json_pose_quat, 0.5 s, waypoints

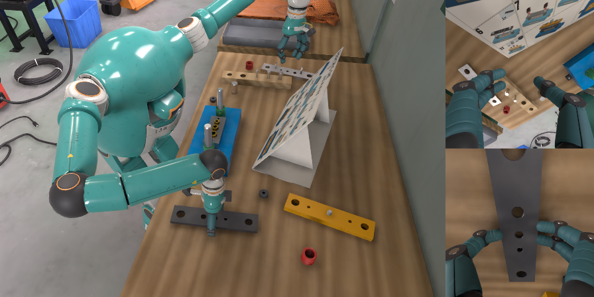R 498 -211 7, 0 0 -100, -46 89 0, 48, tips 0 -34 131, 12 31 131, -12 31 131. L 408 380 214, 0 0 -100, -36 -93 0, 45, tips 0 31 145, 12 -30 146, -12 -31 146. Base. Camera 801 -593 784, -41 57 -71, 82 57 -1
{"right": {"position": [0.498, -0.211, 0.007], "rotation": [0.001, 0.237, -0.972, 0.002], "gripper": 0.048, "thumb": [0.000, -0.034, 0.131], "index": [0.012, 0.031, 0.131], "middle": [-0.012, 0.031, 0.131]}, "left": {"position": [0.408, 0.380, 0.214], "rotation": [0.001, -0.983, 0.183, 0.000], "gripper": 0.045, "thumb": [0.000, 0.031, 0.145], "index": [0.012, -0.030, 0.146], "middle": [-0.012, -0.031, 0.146]}, "base": [0.000, 0.000, 0.000]}

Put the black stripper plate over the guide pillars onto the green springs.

{"right": {"position": [0.484, -0.167, 0.026], "rotation": [-0.023, 0.361, -0.932, -0.009], "gripper": 0.033, "thumb": [0.000, -0.012, 0.122], "index": [0.012, 0.013, 0.124], "middle": [-0.012, 0.013, 0.124]}, "left": {"position": [0.407, 0.380, 0.213]}}
